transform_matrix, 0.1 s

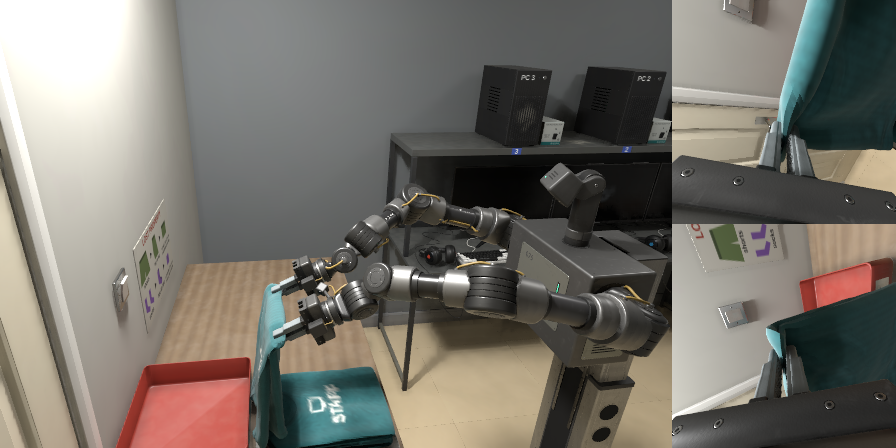R 854 -107 366, 91 0 -41, -41 0 -91, 8. L 856 94 367, 91 -1 -41, -41 0 -91, 8. Base. Camera 879 969 1025, -16 -91 -39, -99 16 2
right matrix: -0.004 -0.413 0.911 0.854 -1.000 0.004 -0.002 -0.107 -0.003 -0.911 -0.413 0.366; gripper: 0.008
left matrix: -0.006 -0.414 0.910 0.856 -1.000 0.000 -0.006 0.094 0.003 -0.910 -0.414 0.367; gripper: 0.008
base: 0.000 0.000 0.000

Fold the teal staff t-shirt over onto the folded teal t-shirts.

right matrix: -0.004 -0.413 0.911 0.818 -1.000 0.004 -0.002 -0.108 -0.003 -0.911 -0.413 0.323; gripper: 0.005
left matrix: -0.006 -0.413 0.911 0.819 -1.000 -0.001 -0.007 0.094 0.003 -0.911 -0.413 0.323; gripper: 0.006
base: 0.000 0.000 -0.001
